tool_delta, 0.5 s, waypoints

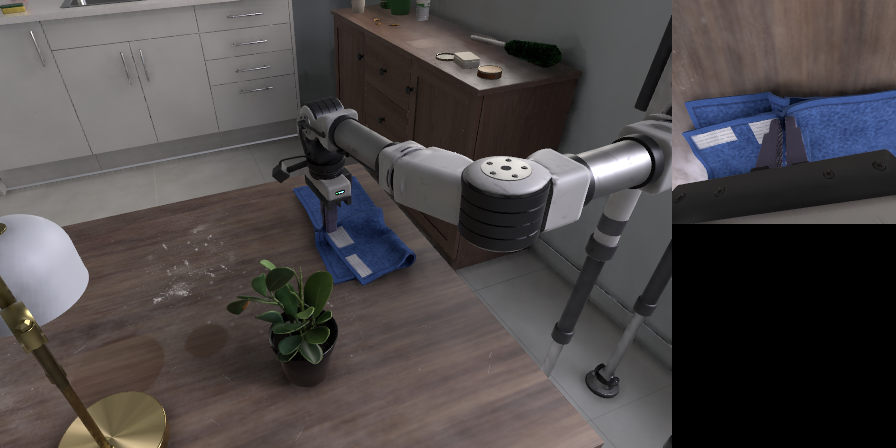R -31 531 716, 1 100 0, -43 0 90, 6. Camera 1321, -2 60 80, 100 3 0

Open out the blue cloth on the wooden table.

R522501475500500500501
